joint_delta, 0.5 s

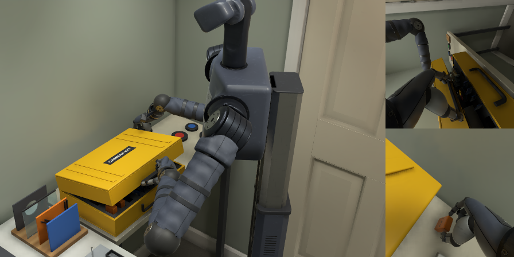R joints -18 20 21 108 10 -64 22, 381 -464 56, -5 -1 -100, 84 -55 -3, 30, tips 15 16 124, 15 77 125, 7 44 65, -10 43 57, -22 41 51. L joints 37 38 -97 125 -5 -26 -27, 300 -67 155, 70 -47 -54, 56 83 0, 85, tips 17 5 125, 26 -95 127, 5 -95 126, -10 -43 56, -22 -42 51. Torso joints 819. Base. Camera 154 1429 1290, 1 -85 -53, -100 -3 3

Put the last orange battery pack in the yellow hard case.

R449515551603545433497505t500496500i500504500m500500509r500499507l501497508 L499494500501499497500485t499486502i497501500m502501500r500500500l501500501 B500500500
